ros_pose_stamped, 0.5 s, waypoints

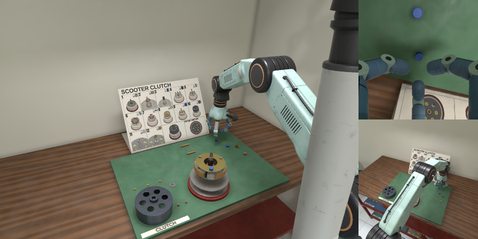R 622 -113 57, 0 0 -100, 21 98 0, 26, tips 0 -21 132, 18 11 133, -18 11 133. Base. Camera -172 471 654, 79 -38 -48, -42 -91 1
pose: {position: {x: 0.6220, y: -0.1132, z: 0.0575}, orientation: {x: -0.105, y: -0.994, z: 0.001, w: 0.001}}
gripper: {position: 0.0257}
thumb: {thumb_x: 0.0000, thumb_y: -0.0207, thumb_z: 0.1325}
index: {index_x: 0.0180, index_y: 0.0107, index_z: 0.1325}
middle: {middle_x: -0.0181, middle_y: 0.0106, middle_z: 0.1326}
base: {forward: 0.0000, left: 0.0000, turn_left: 0.000}

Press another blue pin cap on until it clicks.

pose: {position: {x: 0.6221, y: -0.1132, z: 0.0324}, orientation: {x: -0.105, y: -0.994, z: 0.001, w: -0.001}}
gripper: {position: 0.0259}
thumb: {thumb_x: 0.0000, thumb_y: -0.0208, thumb_z: 0.1325}
index: {index_x: 0.0180, index_y: 0.0108, index_z: 0.1324}
middle: {middle_x: -0.0182, middle_y: 0.0107, middle_z: 0.1325}
base: {forward: -0.0001, left: 0.0000, turn_left: 0.000}
